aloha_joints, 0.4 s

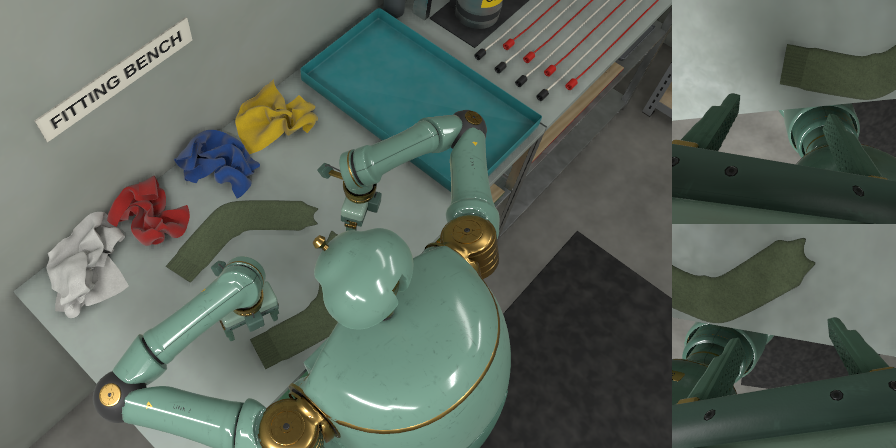R joints 85 55 -60 139 145 -135 108, 373 -185 960, -1 -1 -100, 42 -91 0, 86. L joints 97 35 -73 135 144 -132 129, 363 148 959, 0 0 -100, -33 -94 0, 86. Torso joints 242. Base. Camera -127 427 2330, 34 -36 -87, -73 -69 1
[1.697, 0.609, -1.283, 2.363, 2.518, -2.296, 2.252, 0.78, 1.482, 0.962, -1.055, 2.430, 2.530, -2.353, 1.879, 0.78, 0.242, 0.000, 0.000, 0.000]

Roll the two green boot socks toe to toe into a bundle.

[1.583, 0.582, -1.271, 2.348, 2.448, -2.354, 2.047, 0.67, 1.362, 0.935, -1.028, 2.386, 2.422, -2.371, 1.561, 0.67, 0.243, 0.000, 0.000, 0.000]
